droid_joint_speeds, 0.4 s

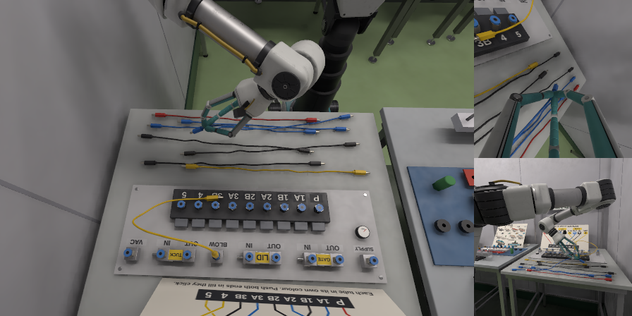R joints 113 64 -121 121 -114 112 29, 392 -453 84, -4 -69 -72, -91 -28 31, 0, tips 0 -4 200, 3 4 200, -3 6 200. Torso joints 304. Base. Camera 762 -381 654, -43 0 -90, 3 100 -1

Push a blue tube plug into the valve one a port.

[0.08, -0.08, 0.21, -0.31, 0.41, -0.13, 0.19, 0.96, 0.000, 0.000, 0.000, 0.000, 0.000, 0.000, 0.000, 0.000, 0.000, 0.001, 0.000, 0.000, 0.000]
